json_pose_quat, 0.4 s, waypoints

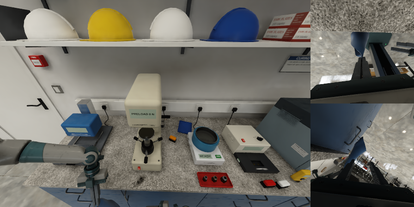R 257 88 799, 0 96 -27, -87 -13 -48, 60. L 288 312 928, -49 -9 -87, 18 -98 0, 3. Camera 142 4 1658, 83 2 -56, 3 -100 0
{"right": {"position": [0.257, 0.088, 0.799], "rotation": [0.522, -0.688, 0.401, 0.304], "gripper": 0.060}, "left": {"position": [0.288, 0.312, 0.928], "rotation": [0.023, 0.962, 0.087, -0.256], "gripper": 0.003}}

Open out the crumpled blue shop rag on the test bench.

{"left": {"position": [0.289, 0.312, 0.928], "rotation": [0.022, 0.962, 0.087, -0.256], "gripper": 0.000}}
